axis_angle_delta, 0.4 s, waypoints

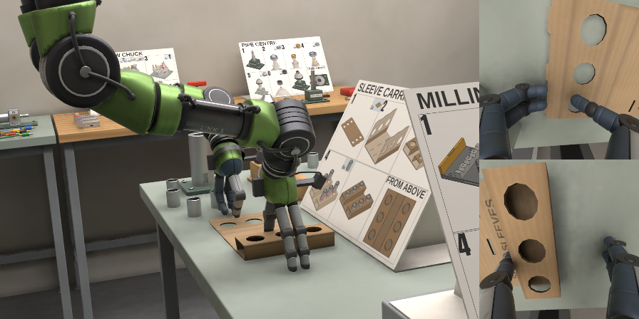R 437 -162 864, 1 0 -100, -10 -100 0, 126, tips 0 -76 145, 12 75 146, -12 75 146. L 447 89 860, -1 -12 -99, -10 -99 12, 30, tips 0 24 130, 12 -23 130, -12 -23 130. Base. Camera -78 -1244 1284, 37 90 -21, 92 -39 -6

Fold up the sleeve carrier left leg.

right position: -0.3 0.1 -1.6; rotation: -0.95 0.28 -0.15 3.3; gripper: 11.8; thumb: 0.0 0.7 0.3; index: 0.0 -0.3 0.1; middle: 0.0 -0.4 0.1
left position: 0.4 0.5 -0.9; rotation: -0.68 0.58 -0.46 1.1; gripper: 3.1; thumb: 0.0 0.0 0.0; index: 0.0 0.0 0.0; middle: 0.0 0.1 0.0
base: 0.0 0.0 0.0
